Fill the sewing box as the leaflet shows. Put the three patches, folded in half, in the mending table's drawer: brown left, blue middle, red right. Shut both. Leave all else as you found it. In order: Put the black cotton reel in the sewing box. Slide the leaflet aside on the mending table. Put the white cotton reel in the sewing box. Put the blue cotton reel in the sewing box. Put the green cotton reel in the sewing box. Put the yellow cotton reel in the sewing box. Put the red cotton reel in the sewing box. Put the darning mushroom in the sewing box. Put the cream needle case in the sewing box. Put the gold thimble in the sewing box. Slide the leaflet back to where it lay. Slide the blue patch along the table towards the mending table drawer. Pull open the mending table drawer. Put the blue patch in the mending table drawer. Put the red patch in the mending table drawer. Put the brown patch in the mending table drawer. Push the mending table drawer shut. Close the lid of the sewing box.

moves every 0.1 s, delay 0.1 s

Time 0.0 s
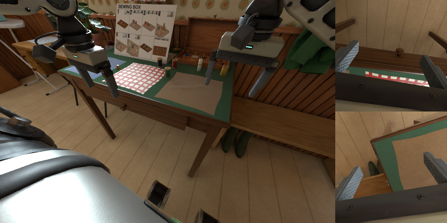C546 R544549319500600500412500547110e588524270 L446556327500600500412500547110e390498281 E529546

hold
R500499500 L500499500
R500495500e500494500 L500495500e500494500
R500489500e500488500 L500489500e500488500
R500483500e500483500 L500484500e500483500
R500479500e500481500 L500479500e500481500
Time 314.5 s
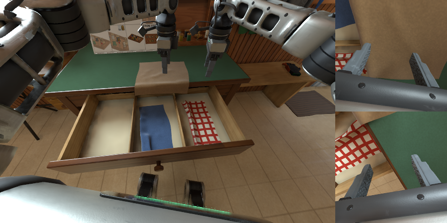C552 R543570361500600500514500599070e577523298 L498570367500600500515500599070e450515314 E508552

B500500557
B500500546
R501500500 B500500532
R502500500 L501500500 B500500515
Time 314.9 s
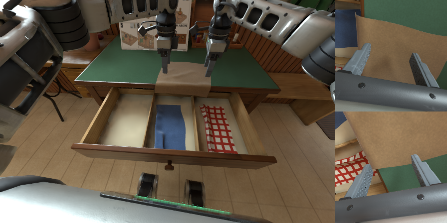C552 R543570361500600500514500599070e578523297 L498570367500600500515500599070e451515314 E508552

L502500500
R502500500
hold
hold
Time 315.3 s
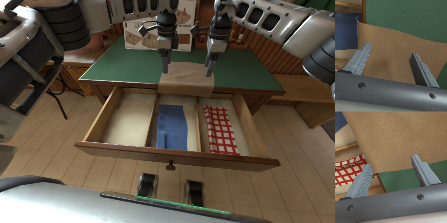C552 R543570361500600500514500599070e577523298 L499570367500600500515500599070e450515314 E508552

R500502501 L500502501
R501505502 L500505503
R501509505500501500500 L501510506
R501513507 L501513508500501500500
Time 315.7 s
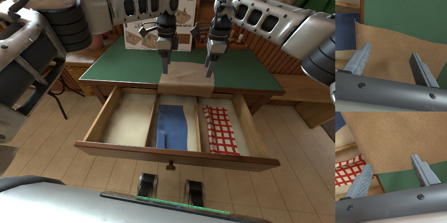C552 R544572362500600500515500599070e576524298 L499572368500600500515500599070e452516314 E508552

R500515506500501500500 L501515509
R501515505 L501515508500501500500
R500514504 L500515505
R500513502 L499513502
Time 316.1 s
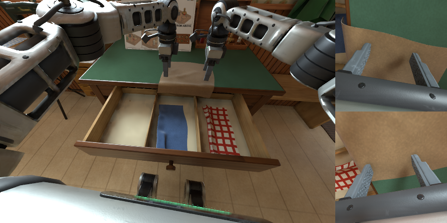C552 R544579364500600500516500599070e574527299 L499579372500600499516501599070e456521314 E508552

R500509501 L500510500
R500505501 L500506500
R500503501
hold
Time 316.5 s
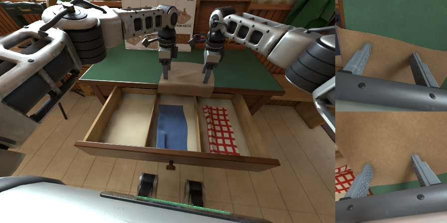C552 R544581365500600500516500599070e573529299 L499581372500600500516500599070e456522315 E508552

hold
R500502500500500500490 L500504500500500500490
hold
L500504501500500500497
R500502501
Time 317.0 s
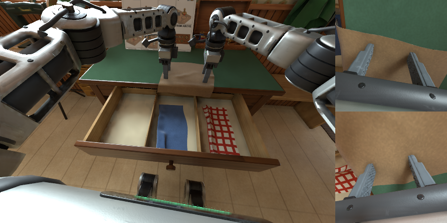C552 R544581365500600500516500599060e573529299 L499581372500600500516500599061e455522315 E508552

hold
hold
R500502501500501500490 L500504500500500500490
R500502501500501500490
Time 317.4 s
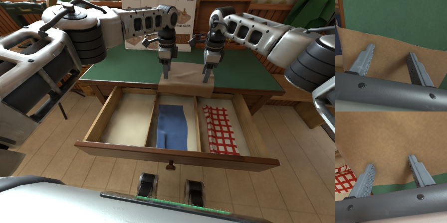C552 R544581365500600500516500599060e573529299 L499581372501600500516500599059e456523315 E508552

R500502500500500500497 L500504501500500501497
hold
hold
hold
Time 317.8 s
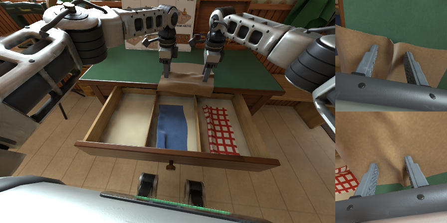C552 R544581365500600500516500599048e573529299 L499581372500600500516500599047e456523314 E508552

R500502501500500500490 L500504500500500500490
R500502501500500500490
R500502501500500500497 L500504500500500500497
hold
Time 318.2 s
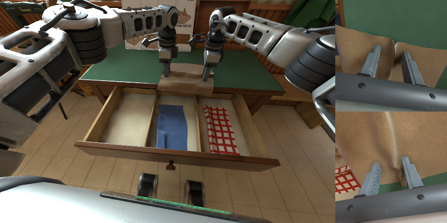C552 R544581365500600500516500599038e573529299 L499581372500600500516500599035e456522315 E508552

hold
hold
R500502500500500500490 L500504501500500500490
R500502500500500500490
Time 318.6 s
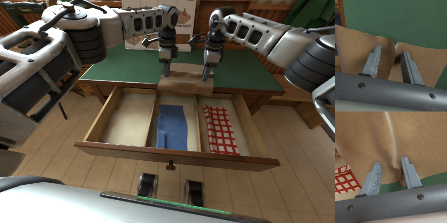C552 R544581365500600500516500599026e573529299 L499581372500600500516500599026e456522315 E508552

R501502500500500500497 L499504500500500500497
hold
hold
R501502501500500500490 L500504501500500500490
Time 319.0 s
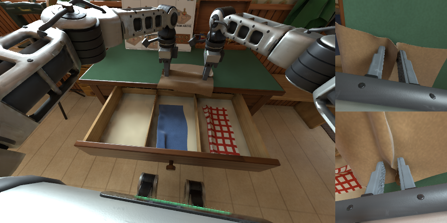C552 R544581365500600500516500599023e574529299 L499581372500600500516500599023e455522315 E508552

hold
R500502500499500500497 L499504501500500501497
hold
hold
